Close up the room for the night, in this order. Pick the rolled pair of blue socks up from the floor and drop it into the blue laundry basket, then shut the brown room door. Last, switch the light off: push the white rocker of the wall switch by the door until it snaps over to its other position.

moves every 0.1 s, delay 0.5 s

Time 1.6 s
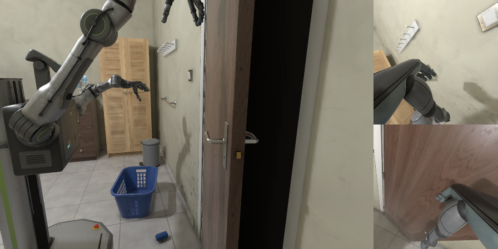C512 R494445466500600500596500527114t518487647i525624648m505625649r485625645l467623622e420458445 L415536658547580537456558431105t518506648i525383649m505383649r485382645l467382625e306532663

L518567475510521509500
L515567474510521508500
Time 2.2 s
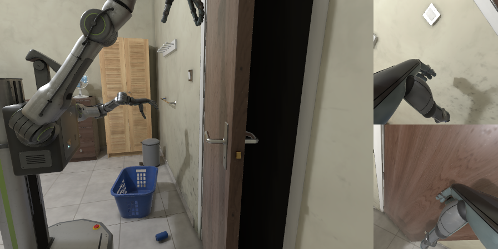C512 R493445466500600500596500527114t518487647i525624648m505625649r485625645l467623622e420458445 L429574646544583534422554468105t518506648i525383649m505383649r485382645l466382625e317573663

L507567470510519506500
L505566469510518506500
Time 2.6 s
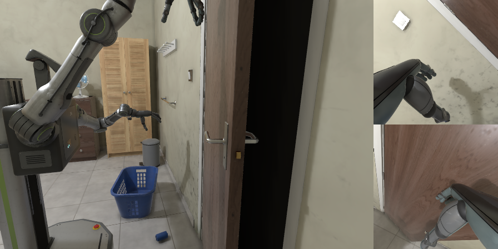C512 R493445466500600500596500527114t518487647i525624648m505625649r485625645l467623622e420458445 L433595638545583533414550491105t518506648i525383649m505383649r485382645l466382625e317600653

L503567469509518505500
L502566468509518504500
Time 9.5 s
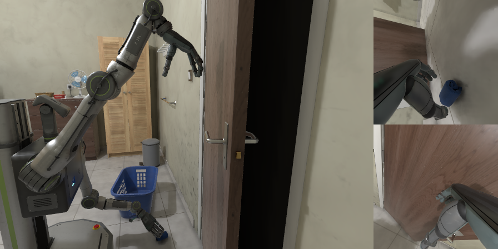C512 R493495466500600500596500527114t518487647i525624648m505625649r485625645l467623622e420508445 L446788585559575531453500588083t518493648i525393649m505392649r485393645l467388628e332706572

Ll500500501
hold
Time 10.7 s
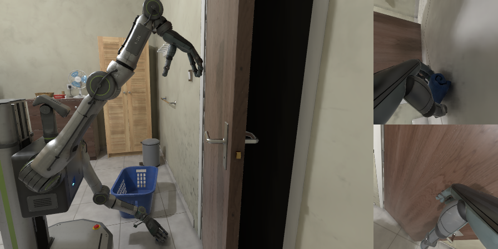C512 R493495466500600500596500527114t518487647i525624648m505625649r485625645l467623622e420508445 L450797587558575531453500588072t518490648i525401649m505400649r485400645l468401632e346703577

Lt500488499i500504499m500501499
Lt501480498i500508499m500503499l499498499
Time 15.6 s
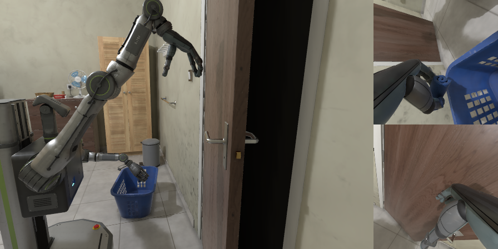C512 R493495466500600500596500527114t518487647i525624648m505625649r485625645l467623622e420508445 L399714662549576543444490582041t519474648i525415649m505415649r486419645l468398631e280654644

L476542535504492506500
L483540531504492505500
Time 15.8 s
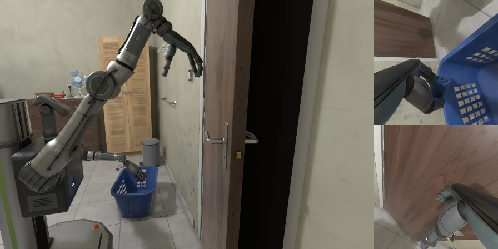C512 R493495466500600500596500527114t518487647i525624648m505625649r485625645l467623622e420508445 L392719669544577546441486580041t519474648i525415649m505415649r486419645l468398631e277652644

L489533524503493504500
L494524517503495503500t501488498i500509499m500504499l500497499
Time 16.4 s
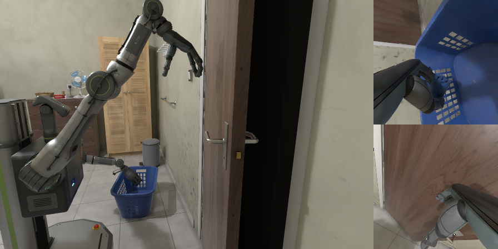C512 R493495466500600500596500527114t518487647i525624648m505625649r485625645l467623622e420508445 L377741688529577557432475568041t519474648i525415649m505415649r486419645l468398631e279660639

Lt500499500m500499500r500498500l500499500
Lt500501500i500498500m500497500r500496500l500497499
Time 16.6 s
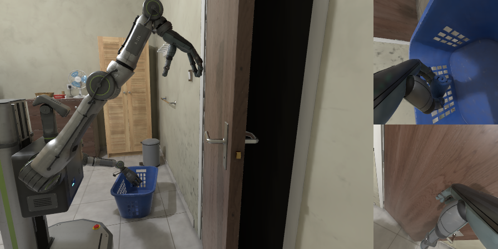C512 R493495466500600500596500527114t518487647i525624648m505625649r485625645l467623622e420508445 L377743690527577558431473567042t519475648i525415649m505414649r486419645l468398631e280662638

Lt500506500i500494500m500493500r500492500l499492497
Lt500510499i500489499m500489499r500487500l499489496
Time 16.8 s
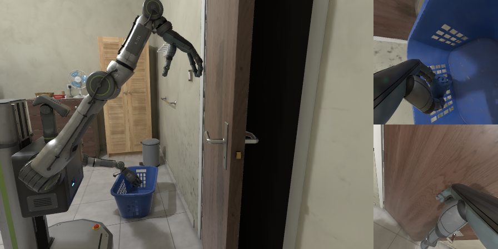C512 R493495466500600500596500527114t518487647i525624648m505625649r485625645l467623622e420508445 L377744690526577559431473567046t519477648i525413649m505413649r486418645l468397631e280663638

Lt499512500i500488500m500490500r500486500l499488495
Lm500493500r500488500l500491496
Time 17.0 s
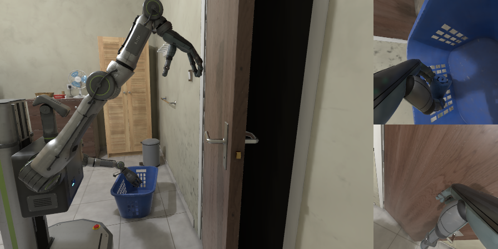C512 R493495466500600500596500527114t518487647i525624648m505625649r485625645l467623622e420508445 L377744690526577559431473567047t519477648i525412649m505412649r486417645l468397631e280663638

Ll500496498
Ll500498499
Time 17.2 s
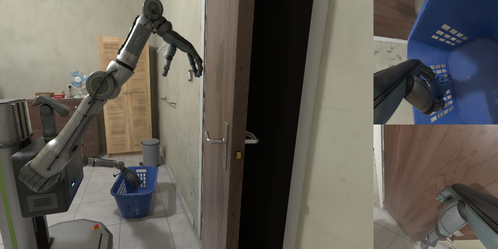C512 R493495466500600500596500527114t518487647i525624648m505625649r485625645l467623622e420508445 L377744690526576559431473567052t519479648i525409649m505409649r486413645l468393630e280663638

Ll500501500
Ll500501501
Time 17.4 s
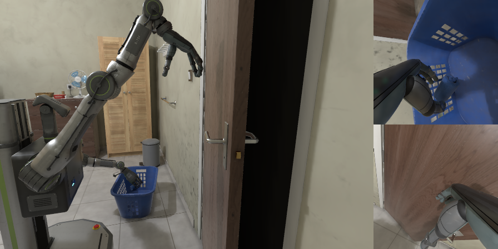C512 R493495466500600500596500527114t518487647i525624648m505625649r485625645l467623622e420508445 L377744690526576559431473567071t518489648i525399649m505400649r485401645l467384626e280663638

Ll500501501
Ll500502501
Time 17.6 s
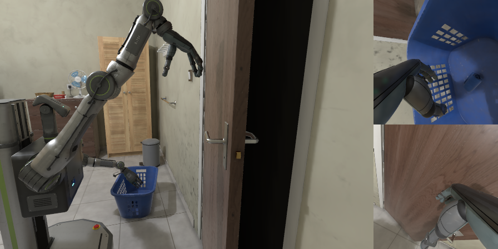C512 R493495466500600500596500527114t518487647i525624648m505625649r485625645l467623622e420508445 L377744690526576559431473567075t518491648i525397649m505398649r485397645l467381625e280663638

hold
Ll500501501
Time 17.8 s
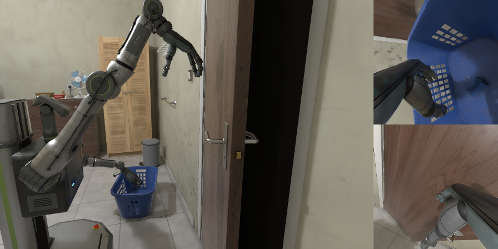C512 R493495466500600500596500527114t518487647i525624648m505625649r485625645l467623622e420508445 L377744690526576559431473567076t517491648i525397649m505398649r485397645l467382625e280663638

hold
Ll499500500
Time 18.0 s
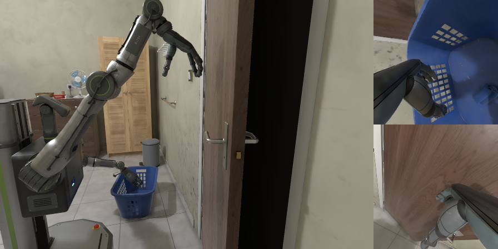C512 R493495466500600500596500527114t518487647i525624648m505625649r485625645l467623622e420508445 L377744690526576559431473567076t517491648i525397649m505398649r485397645l467382625e280663638

Ll500501501
Ll500502501
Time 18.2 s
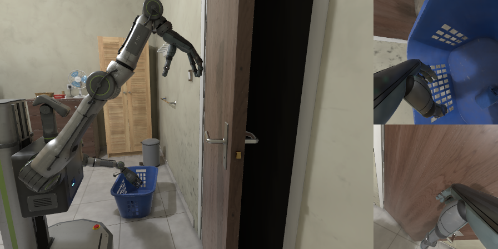C512 R493495466500600500596500527114t518487647i525624648m505625649r485625645l467623622e420508445 L377744690526576559431473567076t517491648i525397649m505398649r485397645l468387627e280663638

Ll500503501
Ll500502501
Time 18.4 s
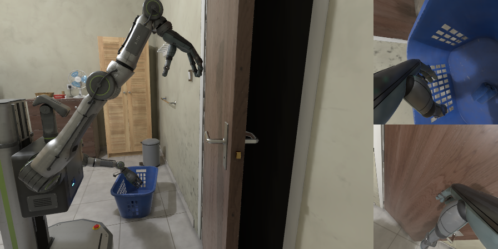C512 R493495466500600500596500527114t518487647i525624648m505625649r485625645l467623622e420508445 L377744690526576559431473567076t517491648i525397649m505398649r485397645l467386627e280663638

Ll500502501
hold
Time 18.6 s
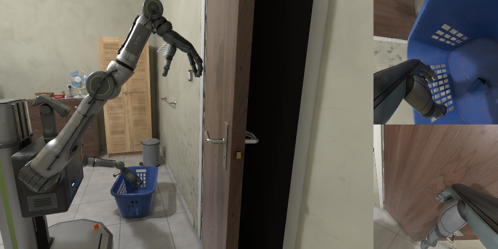C512 R493495466500600500596500527114t518487647i525624648m505625649r485625645l467623622e420508445 L377744690526576559431473567076t517491648i525397649m505398649r485397645l467386627e280663638

Ll500502501
Ll500502501
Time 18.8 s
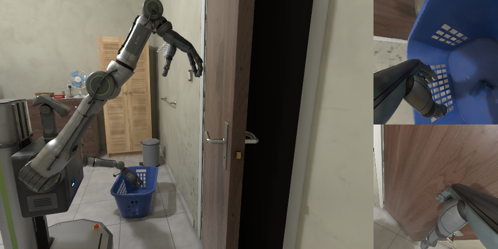C512 R493495466500600500596500527114t518487647i525624648m505625649r485625645l467623622e420508445 L377744690526576559431473567076t517491648i525397649m505398649r485397645l467388628e280663638

Ll500503501
hold
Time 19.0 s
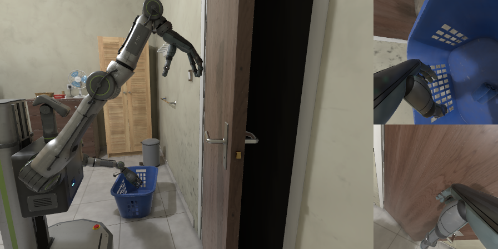C512 R493495466500600500596500527114t518487647i525624648m505625649r485625645l467623622e420508445 L377744690526576559431473567076t517491648i525397649m505398649r485397645l467389628e280663638

Ll500501500
hold
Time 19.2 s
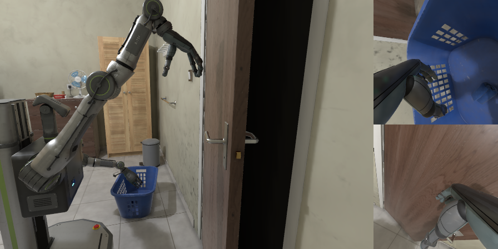C512 R493495466500600500596500527114t518487647i525624648m505625649r485625645l467623622e420508445 L377744690526576559431473567076t517491648i525397649m505398649r485397645l467391629e280663638

hold
Ll500498499
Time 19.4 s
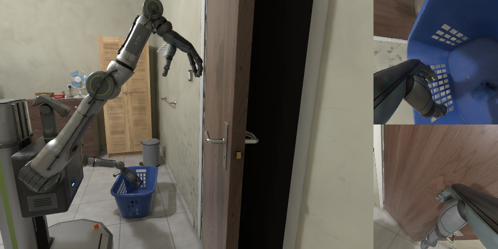C512 R493495466500600500596500527114t518487647i525624648m505625649r485625645l467623622e420508445 L377744690526576559431473567076t517491648i525397649m505398649r485397645l467393630e280663638

Ll500498499
Ll500498499
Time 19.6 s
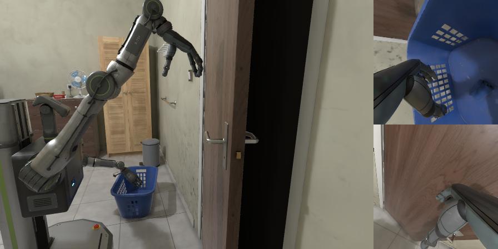C512 R493495466500600500596500527114t518487647i525624648m505625649r485625645l467623622e420508445 L377744690526576559431473567076t517491648i525397649m505398649r485397645l468397631e280663638

Ll499498499
Ll499498499
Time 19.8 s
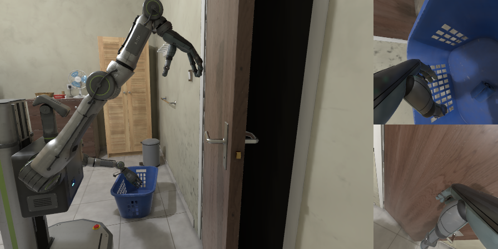C512 R493495466500600500596500527114t518487647i525624648m505625649r485625645l467623622e420508445 L377744690526576559431473567076t517491648i525397649m505398649r485397645l468398631e280663638

Ll499497499
hold
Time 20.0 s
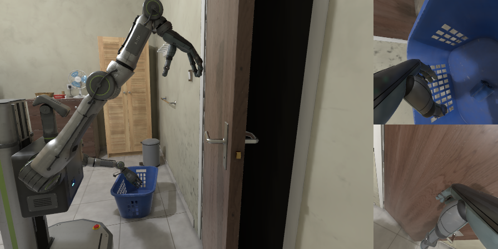C512 R493495466500600500596500527114t518487647i525624648m505625649r485625645l467623622e420508445 L377744690526576559431473567076t517491648i525397649m505398649r485397645l469400631e280663638

Ll499495499
hold
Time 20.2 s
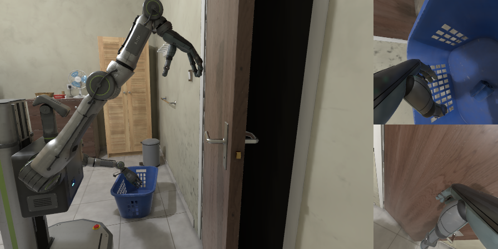C512 R493495466500600500596500527114t518487647i525624648m505625649r485625645l467623622e420508445 L377744690526576559431473567076t517491648i525397649m505398649r485397645l469401632e280663638

R499498499501499499500 L500495500l499497499
R499494502503498497500 L499485500499500499500l499496499
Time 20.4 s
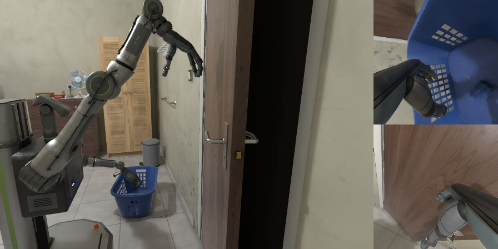C512 R493495466500600500596500527114t518487647i525624648m505625649r485625645l467623622e420508445 L377744690526576559431473567076t517491648i525397649m505398649r485397645l469403632e280663638

R498487505505495494500 L500472500498501498500l499496499
R498481509508493491500 L502456500497501497500
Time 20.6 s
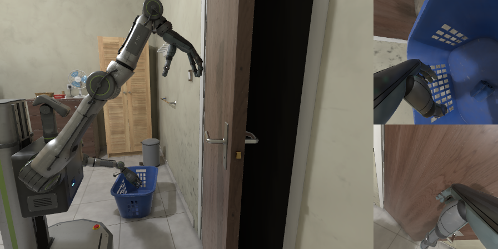C512 R493495466500600500596500527114t518487647i525624648m505625649r485625645l467623622e420508445 L377744690526576559431473567076t517491648i525397649m505398649r485397645l469402632e280663638

R498476511510490488500 L507445498496502496500
R498475513511489486500 L514438496495502496500l500499499
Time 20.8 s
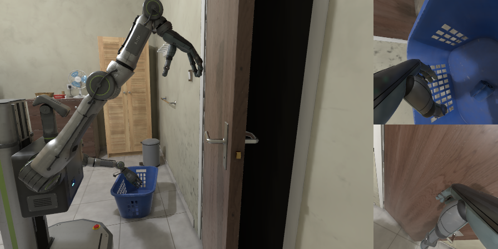C512 R493495466500600500596500528114t518487647i525624648m505625649r485625645l467623622e420508445 L377743690526577559431473567076t517491648i525397649m505398649r485397645l468399631e280663638

R498477513512488485500 L521436494495503495500
R499483513512488484500 L527436492495503495500l500499500
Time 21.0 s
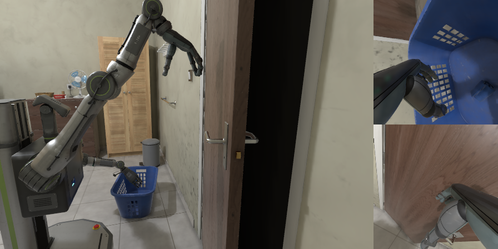C512 R493493467503600502595497530114t518487647i525624648m505625649r485625645l467623622e422509444 L377740690527577558431474567076t517491648i525397649m505398649r485397645l467395630e279660640

R500491511512488484500 L530438492495503495500l500498499
R501502508511489485500 L530443491496502495500
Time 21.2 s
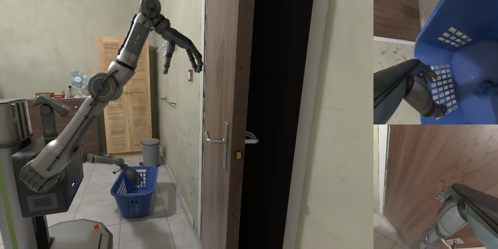C512 R493488470511599510592486536114t518487647i525624648m505625649r485625645l467623622e424510443 L378728690530578555431478569076t517491648i525397649m505398649r485397645l467395630e277653644

R501512505510490487500 L528448491496502495500
R500522502509491488500 L527453491497502495500
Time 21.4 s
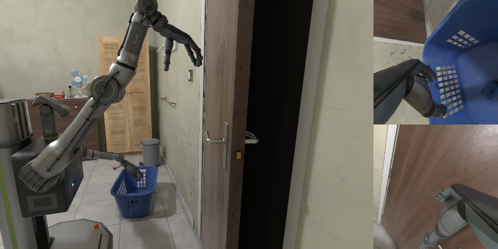C512 R493485472517597515589478540114t518487647i525624648m505625649r485625645l467623622e427513441 L381720689532578553431481570076t517491648i525397649m505398649r485397645l468397631e276644648

R498532499507493490500 L526455492497502495500
R497540497506494490500 L526456491497502495500
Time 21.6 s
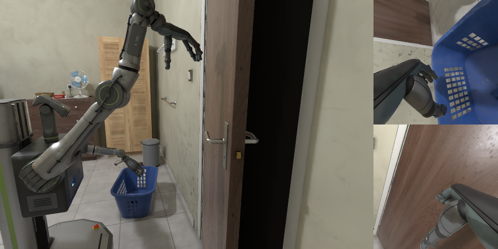C512 R494482475526594523583466544114t518487647i525624648m505625649r485625645l467623622e434519439 L386710688535579550432485572076t517491648i525397649m505398649r485397645l468396630e278637652

R496549495504495491500 L526454490497502495500
R495556493503496492500 L529450489497502494500
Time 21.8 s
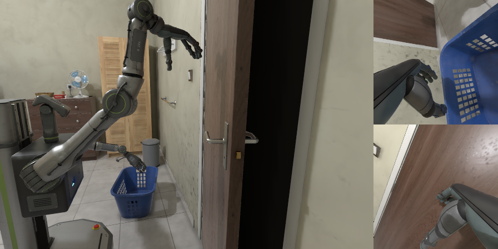C512 R495484477534589532576454547114t518487647i525624648m505625649r485625645l467623622e441528436 L393699686539579548432489573076t517491648i525397649m505398649r485397645l468395630e280631654

R494562491502497493500 L531446488497502494500
R493566490502498493500 L533443487496502493500
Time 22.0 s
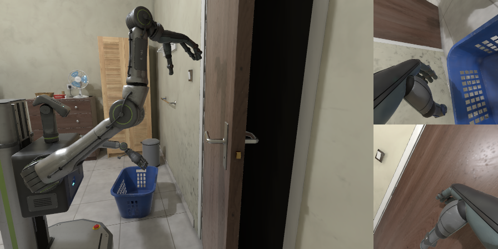C512 R495488478537585536572449547114t518487647i525624648m505625649r485625645l467623622e448537431 L396693685541579546433492574076t517491648i525397649m505398649r485397645l468395630e282626656

R492568489502499494500 L533441487496502493500
R491569489501499494500 L532440486496502492500
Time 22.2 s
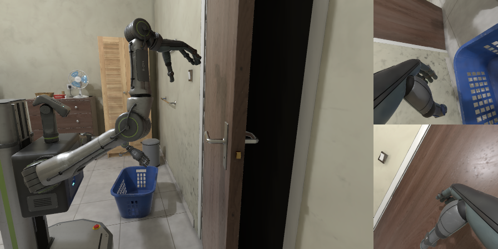C512 R494498477543581540566442548114t518487647i525624648m505625649r485625645l467623622e453548425 L402683683544578544434496575076t517491648i525397649m505398649r485397645l468395630e284622658

R490569488501500495500 L531439485496502492500
R490568488500500495500 L530439485496502491500
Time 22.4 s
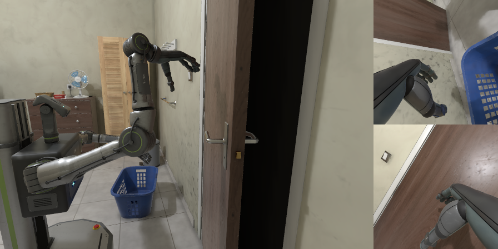C512 R494509476546578541562438548114t518487647i525624648m505625649r485625645l467623622e457560419 L408674681547578542434500575076t517491648i525397649m505398649r485397645l468395630e287618660

R491568486500501495500 L530439485496502491500
R491568486500501496500 L529439485496502490500
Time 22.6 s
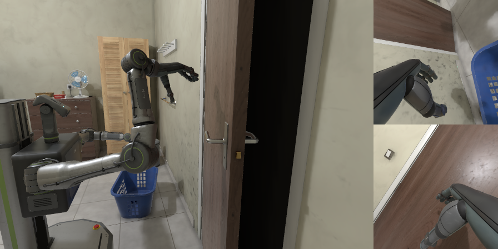C512 R492520474550576542559435547114t518487647i525624648m505625649r485625645l467623622e459572411 L414664679551577539435504576076t517491648i525397649m505398649r485397645l468395630e290614661

R491568484501501496500 L528438485496502490500
R492567483501501496500 L527438485496502490500
